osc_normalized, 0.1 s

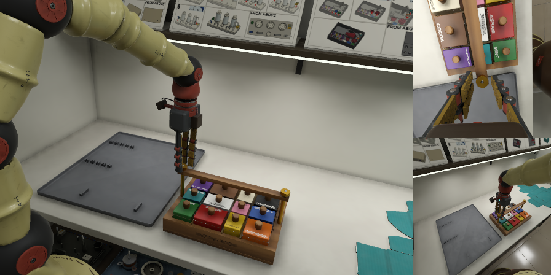R 512 74 1036, 0 0 -100, -95 -32 0, 38. Base. Camera -55 -549 1545, 65 61 -45, 71 -70 6

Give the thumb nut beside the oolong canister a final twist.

[0.002, 0.000, 0.029, 0.000, 0.000, 0.000, 0.43, 0.000, 0.000, 0.000]
